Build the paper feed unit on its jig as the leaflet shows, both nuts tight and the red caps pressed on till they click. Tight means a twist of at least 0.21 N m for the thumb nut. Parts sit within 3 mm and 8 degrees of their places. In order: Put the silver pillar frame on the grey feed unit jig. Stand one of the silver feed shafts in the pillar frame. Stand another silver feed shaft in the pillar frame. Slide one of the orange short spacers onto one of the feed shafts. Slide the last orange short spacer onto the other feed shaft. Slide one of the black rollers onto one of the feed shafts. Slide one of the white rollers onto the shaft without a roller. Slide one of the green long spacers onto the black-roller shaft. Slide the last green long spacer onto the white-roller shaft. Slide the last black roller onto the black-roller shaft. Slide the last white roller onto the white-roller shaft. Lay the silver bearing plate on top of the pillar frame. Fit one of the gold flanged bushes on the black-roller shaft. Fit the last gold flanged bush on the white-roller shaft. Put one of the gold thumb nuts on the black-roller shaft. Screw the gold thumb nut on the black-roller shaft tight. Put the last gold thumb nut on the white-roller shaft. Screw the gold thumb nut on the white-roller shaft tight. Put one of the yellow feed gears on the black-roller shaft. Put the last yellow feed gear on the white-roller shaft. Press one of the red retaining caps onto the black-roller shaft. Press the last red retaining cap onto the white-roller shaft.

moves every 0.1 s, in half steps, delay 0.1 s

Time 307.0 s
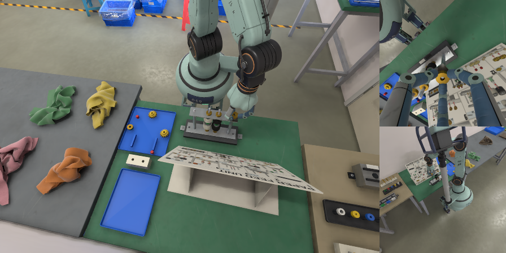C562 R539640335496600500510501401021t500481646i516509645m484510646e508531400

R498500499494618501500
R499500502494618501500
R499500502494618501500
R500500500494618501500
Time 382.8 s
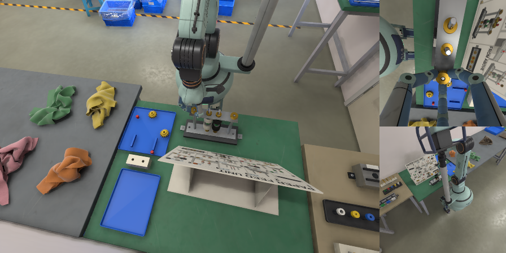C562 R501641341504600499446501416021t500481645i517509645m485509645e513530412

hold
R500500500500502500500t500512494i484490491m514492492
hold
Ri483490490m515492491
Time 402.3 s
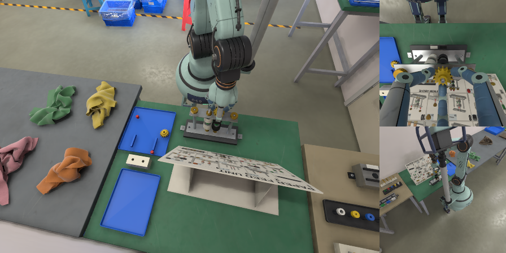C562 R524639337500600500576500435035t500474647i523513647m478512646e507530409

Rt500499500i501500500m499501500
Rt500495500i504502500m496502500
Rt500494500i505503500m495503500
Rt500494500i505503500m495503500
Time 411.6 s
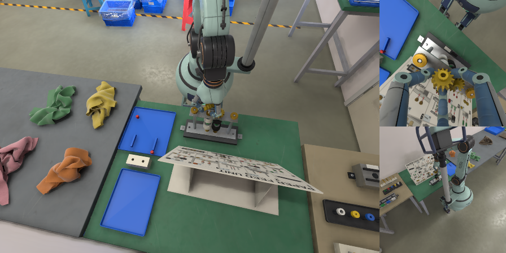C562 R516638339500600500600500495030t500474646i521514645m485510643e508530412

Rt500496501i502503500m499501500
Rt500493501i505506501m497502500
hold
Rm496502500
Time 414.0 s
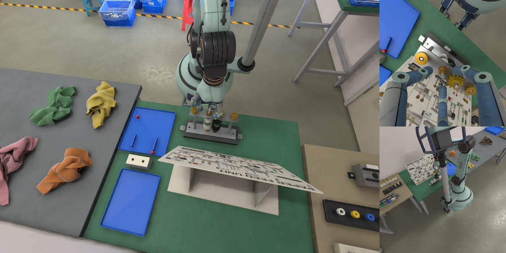C562 R515634339500600500600500495046t500469646i527516646m473516646e508530415

R416460497500510500500
R395476499500514500500
R388490501502514501500
R389498504500514503500
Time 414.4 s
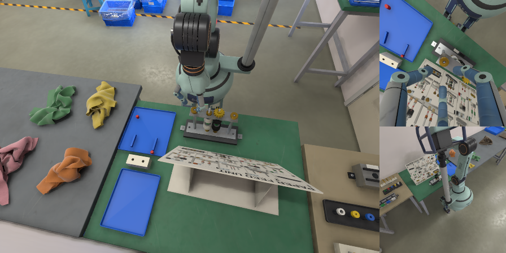C562 R499625339502600500599498488046t500469646i527516646m473516646e514530418

R387502510500516503500
R388504518502516504500
R391504525503514502500
R391504532503514502500
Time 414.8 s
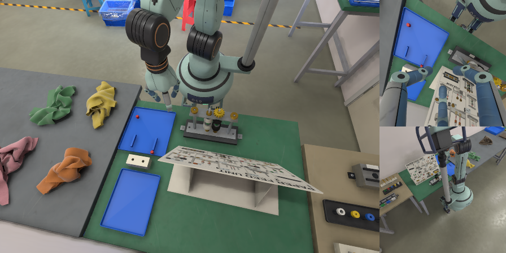C562 R475625341501600500597499477046t500469646i527516646m473516646e517530409

R396506541503514502500
R401512549503516502500
R399514558503516502500
R399514565503514502500
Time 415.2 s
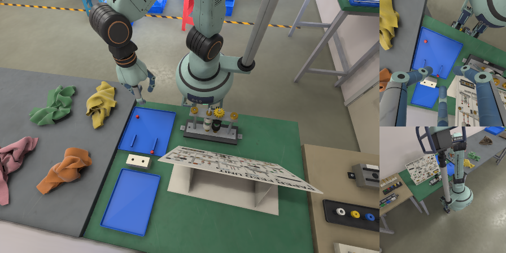C562 R452626350502600501594499467046t500469646i527516646m473516646e513531400

R408514574506514502500
R419516582506514502500t500493500i505503500m494503500
R430516588506514502500t500481500i516509500m484509500
R443516590506512502500t500471500i525515500m474515500
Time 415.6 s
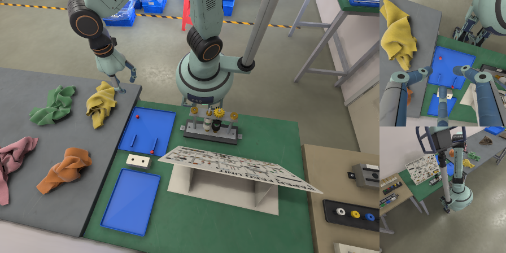C562 R432629366502600504590499457048t500468646i528516646m472516646e505532394

R454514595506512502500t500463500i532518500m468518500
R462514598509512501500t500467500i528516500m472516500
R470518604509512501500t500478499i521512499m479512499
R475524607507510500500t500491500
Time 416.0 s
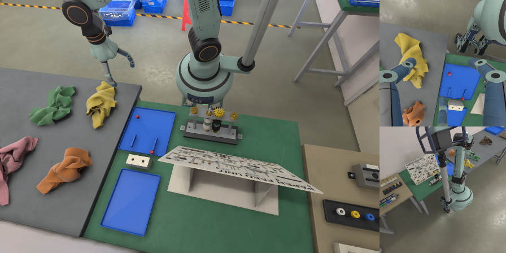C562 R422631386503600507586501449124t500428647i560534648m440534647e498533394

R481530612507510500500t500497500
R486534613509510501500
R491532612510510500500
R493534613510508500500
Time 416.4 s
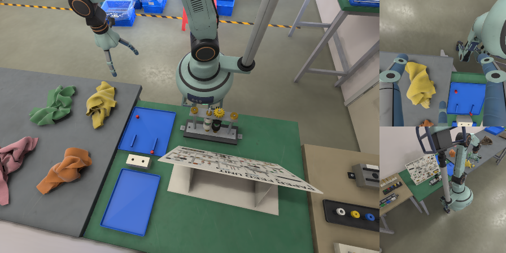C562 R417637410503599511581504442142t500418647i571541646m429541646e491534396

R492540610509508501500
R494548601509508501500
R498560592510508500500
R501572587510508500500
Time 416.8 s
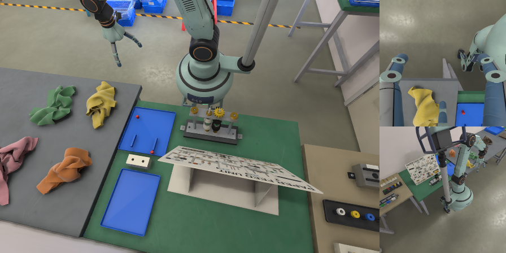C562 R416645433504599516578507437142t500418647i571541646m429541646e482535402

R505582575509506501500
R508592567509506501500
R509598553507506500500
R506600539507504500500
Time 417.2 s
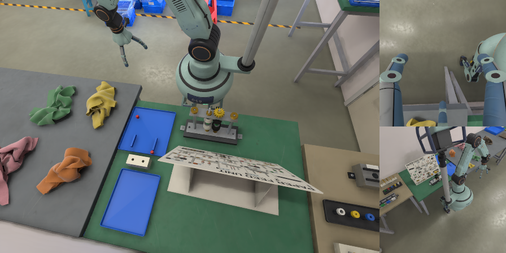C562 R417662450506598521574510434142t500418647i571541646m429541646e469541409

R508590523507502500500
R507574510504502501500
R505548503
R502526501502500501500
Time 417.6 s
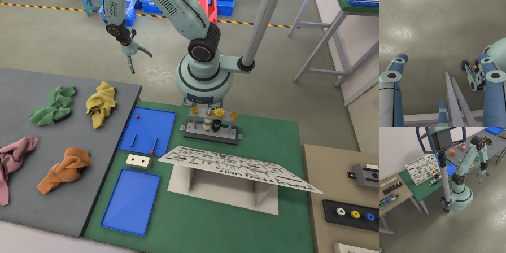C562 R418681457507597524572512432142t500418647i571541646m429541646e455549415

hold
hold
hold
R500502500
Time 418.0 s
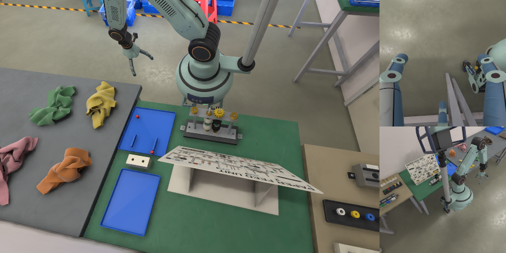C562 R418685457506597525572513432142t500418647i571541646m429541646e453551415

hold
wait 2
R502500501
R503508502e504510498
R502522501e503524495
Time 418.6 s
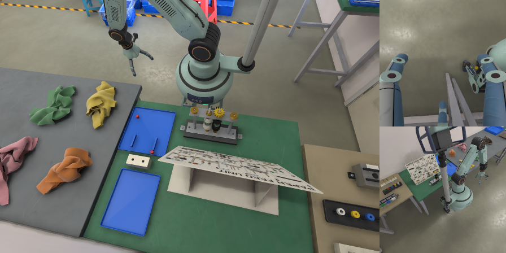C562 R419685457506597525572513432142t500418647i571541646m429541646e453551416

R500536500e500538493
R500546500e496546492
R501556498e490554493
R500550497e494550491
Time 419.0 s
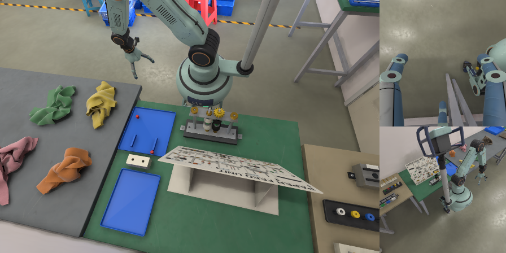C562 R419692457506597525572513432142t500418647i571541646m429541646e453558414

R498542499e500544490
R500542500e500546490
R500542500e500546490
R500542500e500546490
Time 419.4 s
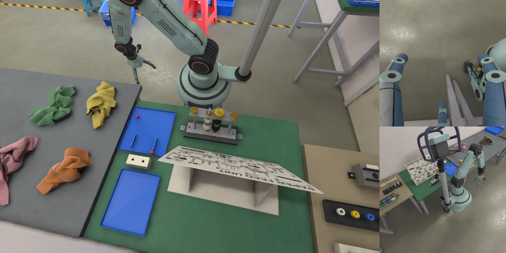C562 R419703457506597525572513432142t500418647i571541646m429541646e452569413

R500540500e500544490
R500542500e497546490
R500540500e499544492
R500540500e497542493
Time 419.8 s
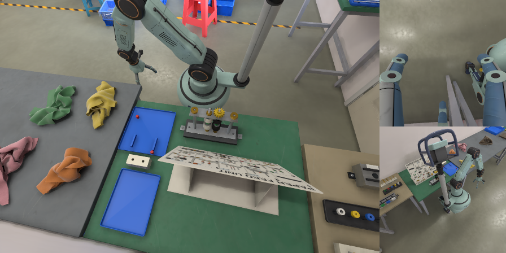C562 R419712457506597525572513432142t500418647i571541646m429541646e452579411

R500538500e496538495
R500532503e498534499
R500522503e500524500
hold
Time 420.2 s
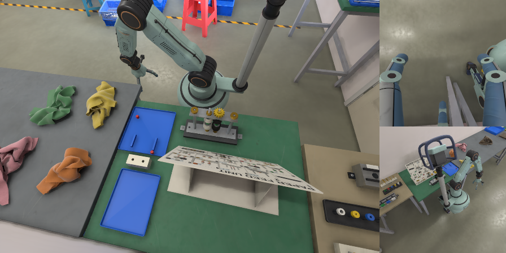C562 R419721457506597525572513432142t500418647i571541646m429541646e451588410

hold
R500502500
hold
hold
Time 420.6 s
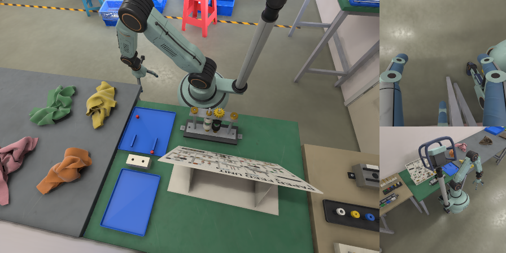C562 R419722457506597525572513432142t500418647i571541646m429541646e451589410

Rt500505500i495497500m505497500
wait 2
Rt500503500i496498500m504498500
Rt500503500i496498500m504497500
Rt500503500i496498500m505497500
Rt500503500i496498500m504498500
